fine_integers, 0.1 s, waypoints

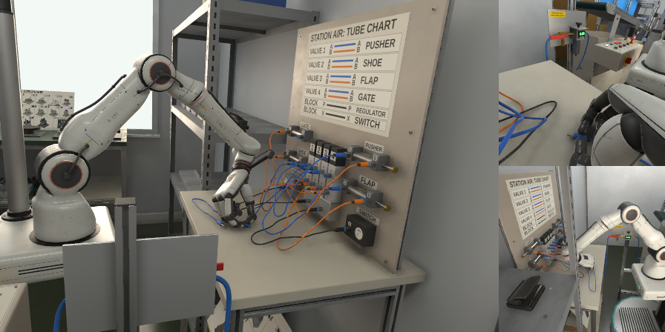R 558 -99 857, 16 -45 -88, -94 -33 -1, 0, tips 25 52 154, 28 78 156, 9 61 95, -14 57 85, -30 57 77. Base. Camera 73 -988 1311, 46 85 -24, 88 -46 8
55783,-9900,85746,22836,-16257,5834,0,2507,5238,15381,2833,7775,15590,931,6142,9523,-1368,5749,8518,-2976,5724,7688,0,0,0

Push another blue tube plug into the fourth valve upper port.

55839,-9872,85608,22851,-16302,5998,0,2614,6549,14751,2838,6602,14899,930,6136,9235,-1375,5806,8236,-2984,5776,7486,2,28,0
